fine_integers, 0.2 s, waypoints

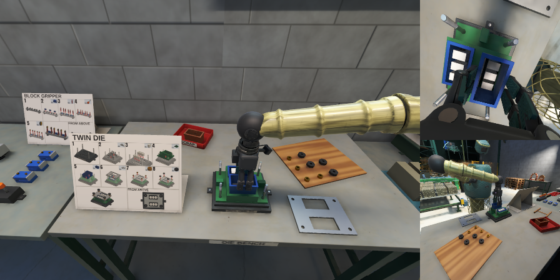R 574 -130 134, 0 0 -100, -100 5 0, 59. Base. Camera 137 -2 659, 79 -1 -62, -1 -100 0
57401,-12994,13435,21614,-22765,44,5867,0,0,0

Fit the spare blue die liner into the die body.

57420,-12992,12442,21619,-22766,40,4483,-2,1,-1
